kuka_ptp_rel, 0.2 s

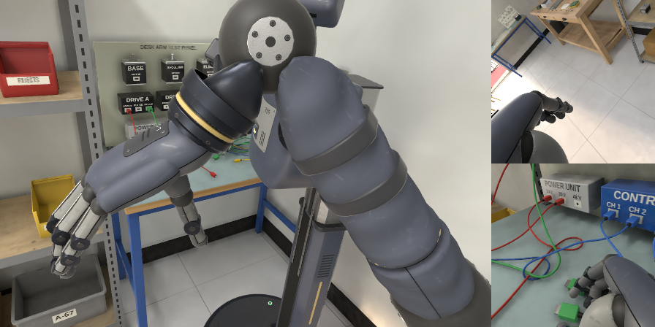R joints -48 11 70 95 100 -64 -19, 127 -564 42, 48 47 -74, 70 -71 0, 19, tips 15 23 124, 15 71 125, 6 44 74, -10 40 66, -22 39 60. L joints 4 83 44 112 88 -102 17, 389 470 442, 0 0 -100, -100 0 0, 96, tips 15 12 123, 21 -106 124, 4 -106 125, -13 -107 122, -28 -104 102. Torso joints 755. Base. Camera 360 731 666, -24 -86 -46, -97 22 9

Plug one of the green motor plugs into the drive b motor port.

R: PTP_REL {A1 1.90, A2 0.28, A3 -1.47, A4 -2.29, A5 -0.97, A6 1.00, A7 -1.55}
L: PTP_REL {A1 0.06, A2 -0.21, A3 0.16, A4 -0.01, A5 -0.08, A6 -0.21, A7 -0.14}
